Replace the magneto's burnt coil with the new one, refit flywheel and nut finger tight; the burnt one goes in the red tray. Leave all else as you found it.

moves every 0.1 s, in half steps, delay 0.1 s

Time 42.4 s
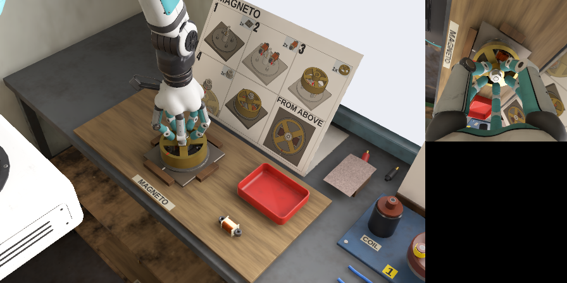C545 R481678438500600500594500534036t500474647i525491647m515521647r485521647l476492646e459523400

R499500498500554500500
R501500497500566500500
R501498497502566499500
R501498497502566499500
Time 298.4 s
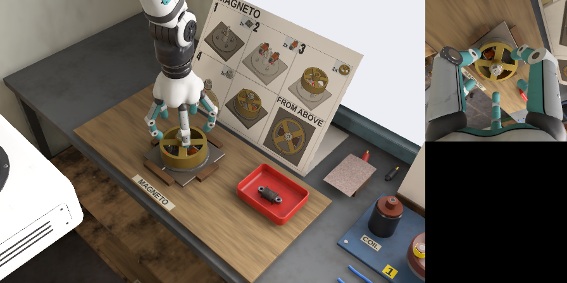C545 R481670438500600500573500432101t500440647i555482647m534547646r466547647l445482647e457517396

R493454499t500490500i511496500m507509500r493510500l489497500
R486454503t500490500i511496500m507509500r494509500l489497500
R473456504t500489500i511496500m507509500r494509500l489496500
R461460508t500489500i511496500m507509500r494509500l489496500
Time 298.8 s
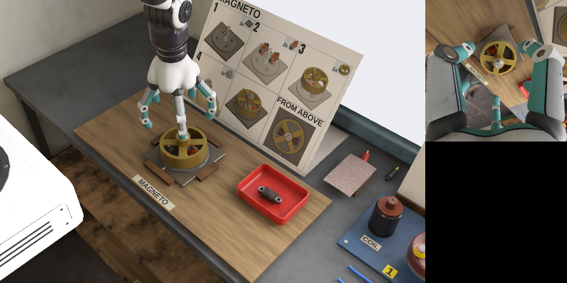C545 R478661439500600500573500432130t500427647i569477647m543559647r457559647l431478647e452511392

R452464510t500489500i511497500m506509500r493509500l489496500
R445468511t500490500i510497500m506509500r493509500l490497500
R444468512t500490499i509497499m506508499r494508499l491497499
R444468512m504505500r497505500
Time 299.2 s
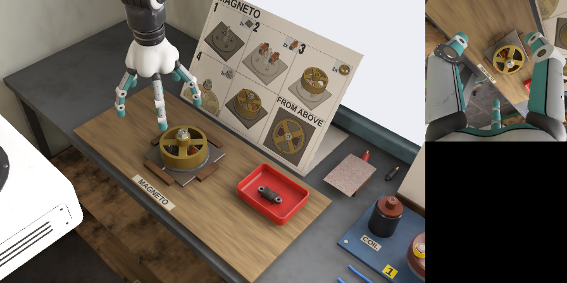C545 R466654442501600500573500432158t500412647i583473647m551571646r449571647l417473647e444506390

R445470511t500498500i503499500
R448472512
R453474509
R457474508
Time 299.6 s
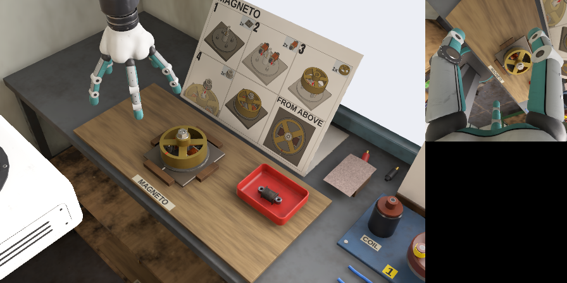C545 R455648445501600500573500432158t500410647i586472647m553573647r447573647l415472646e437502388

R461476508
R463478507
R467482505
R471484505
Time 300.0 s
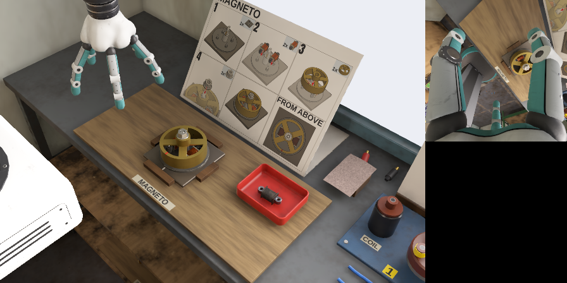C545 R447643447501600500573500432158t500410647i586472647m553573647r447573647l415472646e432500386

R476484505
R477484502
R480488501
R483490502
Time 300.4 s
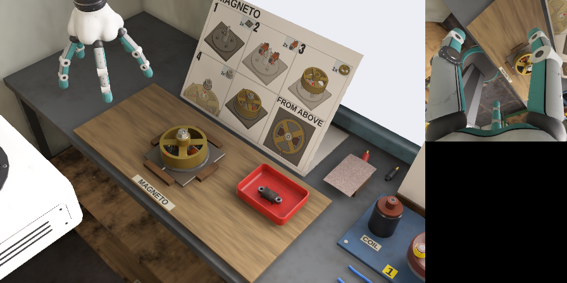C545 R442641448500600500573500432158t500410647i586472647m553573647r447573647l415472646e430498385

R486492503
R489492501
R491492500
R491494500
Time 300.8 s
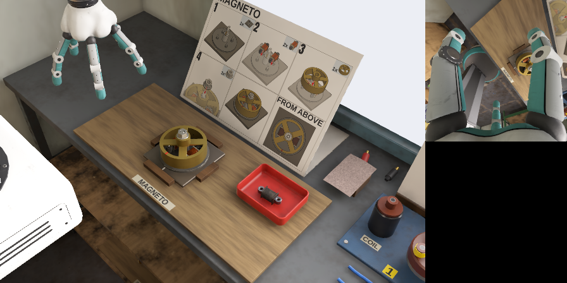C545 R439639449500600500573500432158t500410647i586472647m553573647r447573647l415472646e429498384

R495496498
hold
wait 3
R498498496
hold
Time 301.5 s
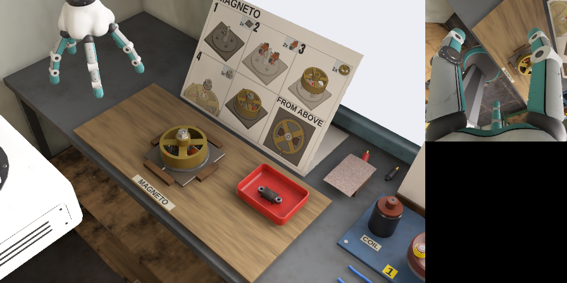C545 R438639449500600500573500432158t500410647i586472647m553573647r447573647l415472646e428498384

hold
hold
hold
hold
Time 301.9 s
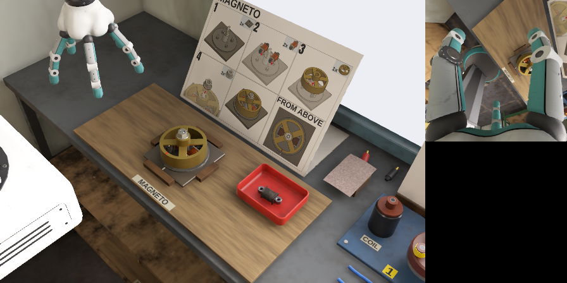C545 R438639449500600500573500432158t500410647i586472647m553573647r447573647l415472646e428498384

hold
hold
hold
hold
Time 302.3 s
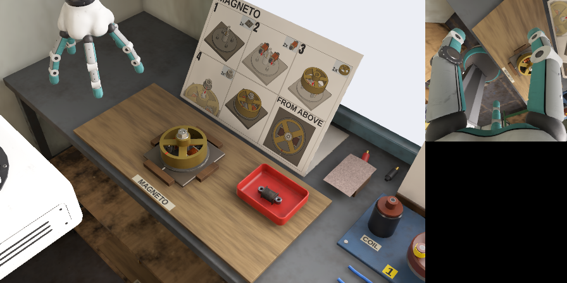C545 R438639449500600500573500432158t500410647i586472647m553573647r447573647l415472646e428498384

done
